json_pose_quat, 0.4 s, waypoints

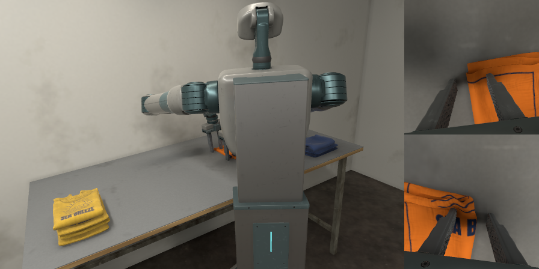R 459 116 16, 7 -2 -100, -61 79 -6, 53. L 571 207 17, 0 -7 -100, 61 -79 6, 53. Base. Camera -946 118 665, 93 10 -34, 8 -99 -8
{"right": {"position": [0.459, 0.116, 0.016], "rotation": [0.030, -0.320, 0.947, -0.021], "gripper": 0.053}, "left": {"position": [0.571, 0.207, 0.017], "rotation": [0.034, 0.947, 0.319, -0.012], "gripper": 0.053}, "base": [0.000, 0.000, 0.000]}

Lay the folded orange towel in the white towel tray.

{"right": {"position": [0.459, 0.116, 0.014], "rotation": [0.028, -0.320, 0.947, -0.019], "gripper": 0.048}, "left": {"position": [0.571, 0.207, 0.015], "gripper": 0.048}}
